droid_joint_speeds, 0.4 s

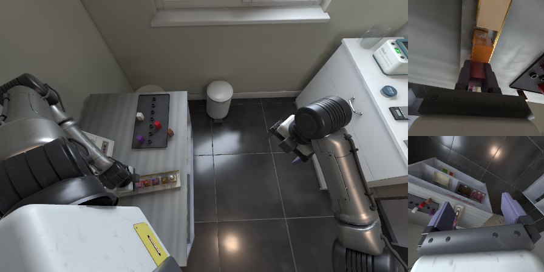R joints 62 8 -60 95 62 -115 73, 493 18 381, 0 0 -100, 0 -100 0, 94. L joints -18 75 -72 133 0 -58 54, 30 328 92, 0 0 -100, 52 85 0, 24. Torso joints 521. Base. Camera 198 45 856, 26 30 -92, 76 -65 0

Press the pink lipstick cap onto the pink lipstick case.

[0.00, 0.00, 0.00, 0.00, 0.00, 0.00, 0.00, 0.00, 0.01, -0.04, 0.00, -0.07, 0.01, 0.03, -0.02, 0.83, 0.000, 0.000, 0.000, 0.000]
